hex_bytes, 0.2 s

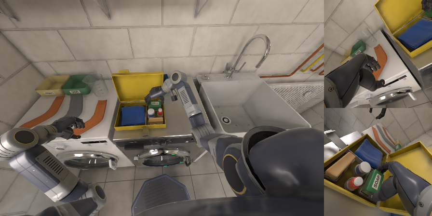R -44 530 465, -9 99 12, -99 -8 -6, 73, tips 17 3 125, 23 91 125, 6 91 125, -10 43 56, -22 42 51. L -401 484 241, -1 100 9, 11 9 -99, 36, tips 15 -21 124, 21 -72 125, 4 -72 125, -12 -73 122, -28 -75 109. Base. Head -17 51. Camera 597, 0 78 62, 100 0 0

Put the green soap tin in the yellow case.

8047F682E83385680164E800800800800800800800800800800800800800800800800800800800800800A01800800800800800800800800800800800800800800800800800800800800
